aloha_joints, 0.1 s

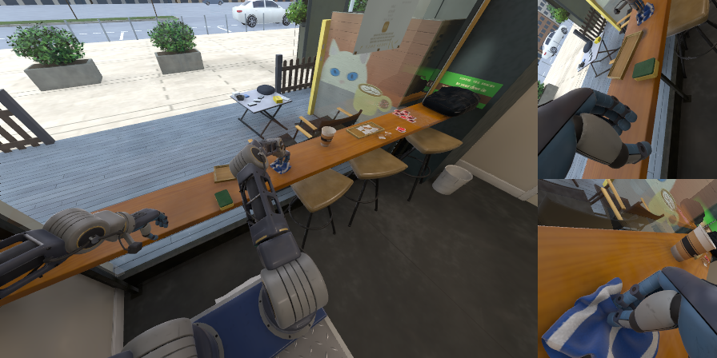R joints 5 75 -47 62 35 27 31, 817 -500 17, 5 0 -100, 36 -93 1, 0, tips 13 30 106, 21 42 105, 4 44 106, -11 39 103. L joints 89 53 101 140 116 -32 -169, 540 132 197, 0 0 -100, -75 67 0, 28, tips 12 -19 104, 18 -60 105, 3 -59 105, -10 -60 102. Torso joints 620. Head -28 46. Camera 133 -38 713, 61 -33 -72, -48 -88 0
[1.554, 0.925, 1.758, 2.440, 2.017, -0.558, -2.949, 0.34, 0.012, -0.019, 0.104, 0.018, -0.060, 0.105, 0.003, -0.059, 0.105, -0.010, -0.060, 0.102, 0.087, 1.311, -0.829, 1.081, 0.614, 0.468, 0.543, 0.00, 0.013, 0.030, 0.106, 0.021, 0.042, 0.105, 0.004, 0.044, 0.106, -0.011, 0.039, 0.103, 0.620, -0.497, 0.797]

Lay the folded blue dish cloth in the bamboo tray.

[1.555, 0.925, 1.760, 2.440, 2.017, -0.559, -2.950, 0.35, 0.012, -0.019, 0.104, 0.018, -0.060, 0.105, 0.003, -0.060, 0.106, -0.010, -0.060, 0.102, 0.083, 1.295, -0.830, 1.091, 0.609, 0.476, 0.539, 0.00, 0.014, 0.052, 0.098, 0.017, 0.032, 0.102, 0.004, 0.038, 0.103, -0.011, 0.038, 0.102, 0.620, -0.497, 0.797]
